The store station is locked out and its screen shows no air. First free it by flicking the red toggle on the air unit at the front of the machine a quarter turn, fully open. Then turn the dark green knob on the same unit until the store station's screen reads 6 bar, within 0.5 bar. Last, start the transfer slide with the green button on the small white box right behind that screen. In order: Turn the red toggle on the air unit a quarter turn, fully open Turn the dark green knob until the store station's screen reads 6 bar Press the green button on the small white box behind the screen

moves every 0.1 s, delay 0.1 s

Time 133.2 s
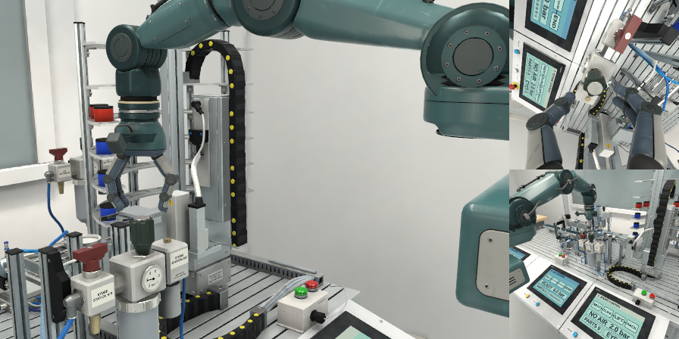C511 R458548440499600501401498517050t500467622i510532623m490531623e509478412

R501512500
R500517500500502500500
R501519500t500504500i500496500m500496500
R502516500t500512500i500488500m500488500
R502510500t500512500i500488500
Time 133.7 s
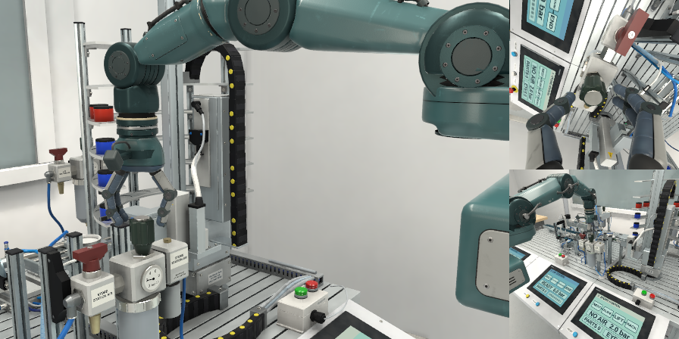C511 R457555440499600501402499519049t500468622i510532623m490531623e507483413

R502504500t500512500i500488500m500488500
R501500500500500501500t500502499i500500499m500501500
Rt500511496i500495497m500496498
R501500500500501500500t500521491i500487494m500489495
R501500500500508500500t500526488i500482493m500483493
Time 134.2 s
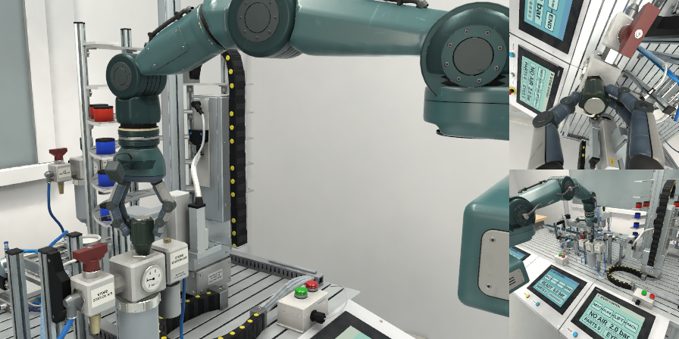C511 R458558440499600501402499519032t500475622i510522623m490521623e507484413

R500499501500516501500t500525489i500485495m500485495
R500498501500527501500t500527488i500484495m500482494
R500498501500537501500
R500498501500543501500
R501498502499545501500
